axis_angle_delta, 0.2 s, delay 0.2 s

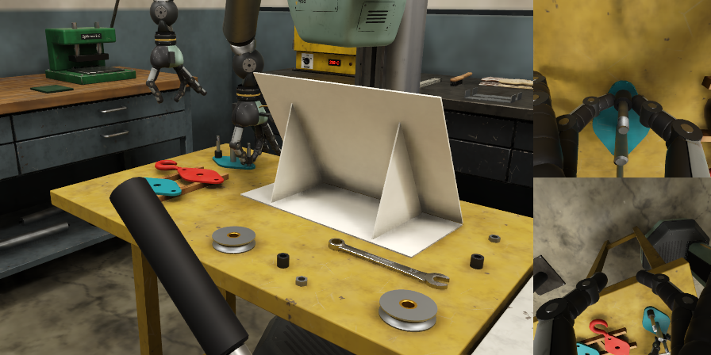R 421 -319 1004, 0 0 -100, -100 0 0, 32, tips 0 -26 145, 23 100 131, 0 24 147, -23 100 132. L 313 -9 890, 0 0 -100, 95 33 0, 16, tips 0 19 144, 23 -88 140, 0 -15 146, -23 -87 141. Base. Camera 864 1139 1263, -44 -84 -32, -89 46 0

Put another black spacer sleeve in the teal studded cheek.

right position: 0.0 0.0 0.0; rotation: -0.99 0.17 0.02 0.1; gripper: 3.2; thumb: 0.0 0.0 0.0; index: 0.0 0.3 -0.3; middle: 0.0 0.0 0.0; ring: 0.0 0.3 -0.3
left position: -0.1 0.0 -0.7; rotation: -0.87 -0.49 0.10 0.1; gripper: 0.1; thumb: 0.0 -0.4 -0.1; index: 0.0 -0.5 -0.4; middle: 0.0 0.7 -0.3; ring: 0.0 0.0 0.0
base: 0.0 0.0 0.0
